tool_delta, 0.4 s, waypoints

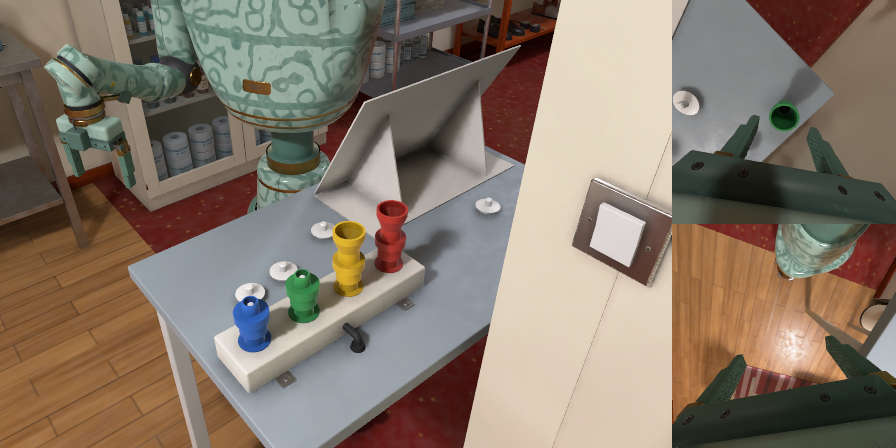R -453 591 960, 0 100 0, 94 0 -35, 110. L 487 581 917, -1 100 0, 93 0 -37, 67. Base. Camera 675, 0 60 80, 100 1 0

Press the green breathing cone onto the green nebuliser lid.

R500500500 L501500560500500500510 B500500500
